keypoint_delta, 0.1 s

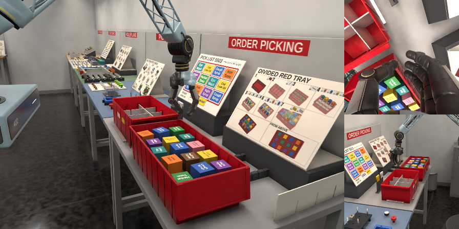R 66 330 1074, 11 99 1, 99 -10 -11, 16, tips 0 -21 176, 30 19 178, 0 18 178, -30 18 178. Base. Camera 508, 1 31 95, 100 -2 0

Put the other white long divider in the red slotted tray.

R541501452503500501493501496t500500500i500500500m500500500r500501500
